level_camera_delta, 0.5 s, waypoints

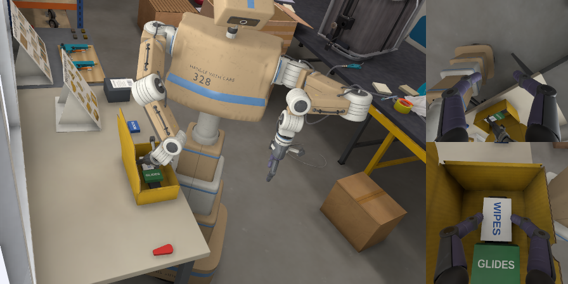R -41 1098 1148, -23 79 57, 93 0 37, 47, tips 0 -32 145, 0 32 146. L 409 904 1000, 0 100 0, -18 0 -98, 59, tips 0 38 146, 0 -37 146. Base. Camera 1942, 13 62 77, 98 -21 0

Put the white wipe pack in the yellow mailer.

R500504500499500500504t500496500i500503500 L501500500500500500501t500500500i500500500 B500500501
